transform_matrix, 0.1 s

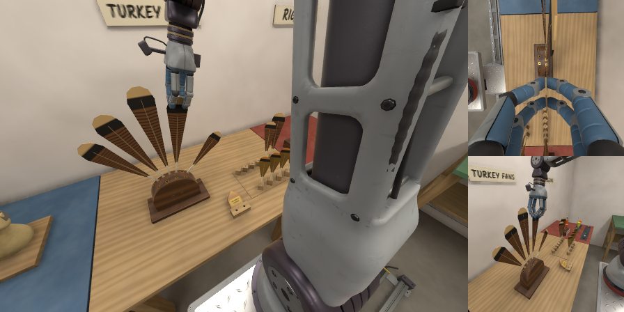R 749 60 407, 1 26 -97, 100 -1 0, 0, tips 19 -5 146, 18 6 146, -18 6 145, -18 -4 145. Base. Camera 276 147 590, 65 -38 -65, -51 -86 0
matrix: 0.006 1.000 0.005 0.749 0.967 -0.007 0.256 0.060 0.257 0.004 -0.967 0.407; gripper: 0.000; thumb: 0.019 -0.005 0.146; index: 0.018 0.006 0.146; middle: -0.018 0.006 0.145; ring: -0.018 -0.004 0.145
base: 0.000 0.000 0.000

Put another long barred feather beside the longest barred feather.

matrix: 0.006 1.000 0.006 0.749 0.967 -0.007 0.256 0.062 0.256 0.005 -0.967 0.403; thumb: 0.019 0.022 0.128; index: 0.017 -0.035 0.114; middle: -0.019 -0.031 0.116; ring: -0.019 0.033 0.117
